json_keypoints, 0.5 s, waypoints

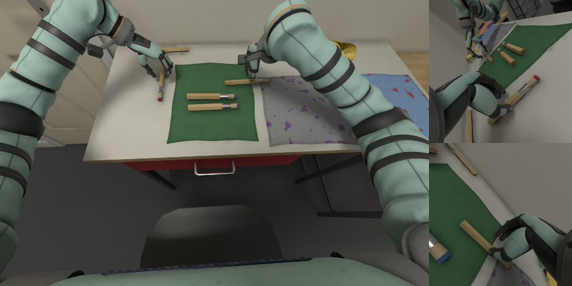R 576 -140 889, 0 0 -100, 100 4 0, 26, tips 12 20 104, 18 59 105, 3 59 105. L 589 137 883, 0 -1 -100, 1 100 -1, 23, tips 12 -21 104, 18 -57 105, 3 -57 105. Base. Head -3 52. Camera 191 -4 1242, 41 -4 -91, -6 -100 1
{"right": {"points": [576.6, -140.8, 1009.5, 553.4, -141.3, 889.5, 599.6, -139.5, 889.5], "thumb": [12.1, 20.3, 104.4], "index": [17.9, 59.2, 105.2], "middle": [3.3, 59.0, 105.3]}, "left": {"points": [589.6, 137.9, 1002.7, 589.5, 158.7, 882.5, 589.3, 115.4, 882.8], "thumb": [12.3, -21.5, 104.3], "index": [17.6, -57.3, 105.3], "middle": [3.2, -57.4, 105.1]}, "base": [0.0, 0.0, 0.000], "head": [-0.058, 0.902]}

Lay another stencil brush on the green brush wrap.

{"right": {"points": [579.8, -144.3, 983.2, 556.8, -144.8, 863.2, 602.8, -143.0, 863.3], "thumb": [12.3, 20.0, 104.4], "index": [17.9, 59.3, 105.2], "middle": [3.3, 58.6, 105.3]}, "left": {"points": [590.1, 138.5, 980.1, 590.2, 161.0, 860.1, 589.8, 115.2, 860.2], "thumb": [12.4, -20.1, 104.3], "index": [17.6, -58.6, 105.3], "middle": [3.2, -58.7, 105.1]}, "base": [0.0, 0.1, 0.000]}
